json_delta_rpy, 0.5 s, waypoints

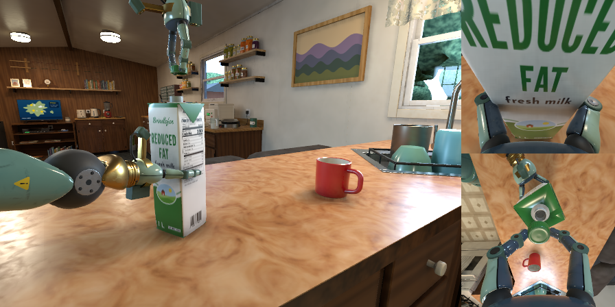R 500 -182 1199, 0 0 -100, 100 3 0, 21, tips 0 -15 96, 0 17 97. L 504 -178 1027, 46 -87 -17, -89 -46 0, 63, tips 0 36 97, 0 -37 97. Camera 113 -49 1138, 84 -50 -20, -51 -86 0

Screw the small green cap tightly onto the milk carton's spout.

{"right": {"position": {"x": 3.1, "y": 7.2, "z": -0.9}, "grip": 0.08, "thumb": {"thumb_x": 0.0, "thumb_y": 13.6, "thumb_z": -5.6}, "index": {"index_x": 0.0, "index_y": -20.4, "index_z": -8.4}}, "left": {"position": {"x": 0.5, "y": -0.3, "z": -0.1}, "grip": 0.59, "thumb": {"thumb_x": 0.0, "thumb_y": -14.0, "thumb_z": 0.1}, "index": {"index_x": 0.0, "index_y": 23.4, "index_z": -1.3}}}
